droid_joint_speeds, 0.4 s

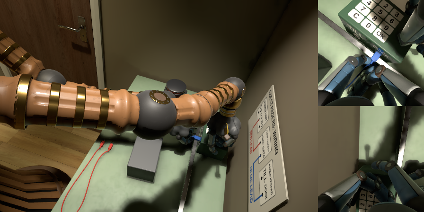R joints 24 76 -98 41 72 -84 -71, 863 -385 89, -8 -28 -95, -3 96 -28, 0, tips 0 35 114, 15 0 179, 0 -7 139, -78 3 180. L joints -44 42 16 54 -17 -60 161, 826 -261 44, 52 -20 -83, 47 -74 48, 0, tips 0 -35 115, 12 -1 179, 0 7 140, -8 -2 177. Torso joints 442. Base. Camera 318 -643 832, 42 55 -72, 86 -49 13

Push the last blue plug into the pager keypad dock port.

[0.14, 0.20, -0.05, 0.36, 0.12, -0.16, 0.15, 1.00, 0.000, 0.001, 0.006, 0.000, 0.000, 0.000, 0.000, 0.000, 0.000, 0.004, 0.002, 0.000, 0.00, 0.00, 0.00, 0.01, 0.00, -0.01, 0.00, 1.00, 0.000, 0.000, -0.005, 0.000, 0.001, 0.000, 0.000, 0.000, 0.000, 0.006, 0.009, -0.005, -0.003, 0.000, 0.000, 0.000]
